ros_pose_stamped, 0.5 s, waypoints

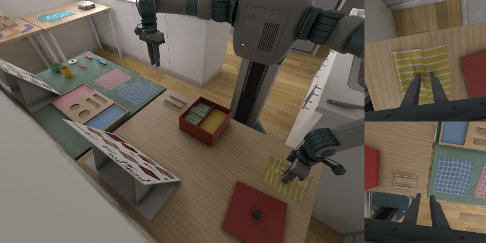R 433 -417 230, 0 0 -100, -1 -100 0, 25. L 530 376 17, -3 0 -100, 100 -1 -3, 26. Base. Camera 1027 232 722, -52 -42 -75, -60 80 -3
right_pose: {position: {x: 0.4329, y: -0.4165, z: 0.2297}, orientation: {x: 1.000, y: -0.004, z: -0.001, w: 0.002}}
right_gripper: {position: 0.0255}
left_pose: {position: {x: 0.5301, y: 0.3757, z: 0.0166}, orientation: {x: -0.712, y: -0.702, z: 0.011, w: 0.011}}
left_gripper: {position: 0.0260}
base: {forward: 0.0000, left: 0.0000, turn_left: 0.000}

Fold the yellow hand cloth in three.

right_pose: {position: {x: 0.4328, y: -0.4167, z: 0.2297}, orientation: {x: 1.000, y: -0.004, z: -0.001, w: 0.001}}
left_pose: {position: {x: 0.5296, y: 0.3753, z: 0.0117}, orientation: {x: -0.712, y: -0.702, z: 0.011, w: 0.010}}
base: {forward: 0.0001, left: 0.0000, turn_left: 0.000}
